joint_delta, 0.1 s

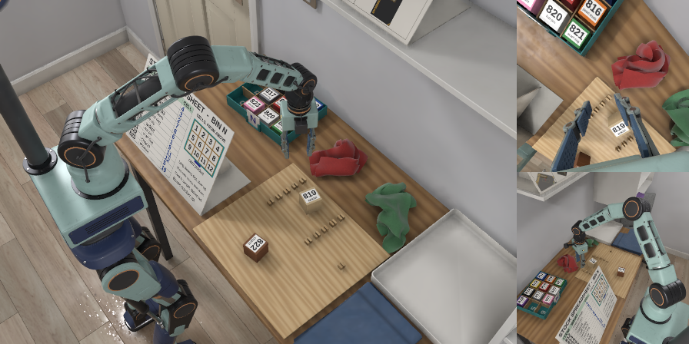R joints 35 48 28 92 -28 48 -58, 554 -148 933, 0 0 -100, 88 -47 0, 53. Torso joints 429. Base. Camera -92 -991 2251, 31 51 -80, 83 -56 -4

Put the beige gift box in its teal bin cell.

R565504518500483506376500
